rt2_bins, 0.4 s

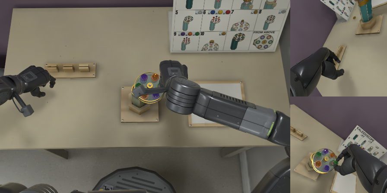R 462 6 234, -2 7 -100, 96 27 0, 6, tips 15 31 124, 16 58 125, 7 45 63, -10 43 56, -22 42 51. L 379 385 128, 0 1 -100, -90 44 1, 13, tips 15 -27 125, 15 -67 125, 7 -44 74, -10 -40 66, -21 -39 60. Base. Camera 139 -16 1091, 30 7 -95, 25 -97 1

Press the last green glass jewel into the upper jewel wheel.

0 128 128 123 128 128 128 255 128 128 128 128 128 128 128 128 128 128 128 128 128 128 128 128 128 128 128 128 128 221 128 128 128 128 128 128 128 128 128 128 128 128 128 128 128 128 128 128
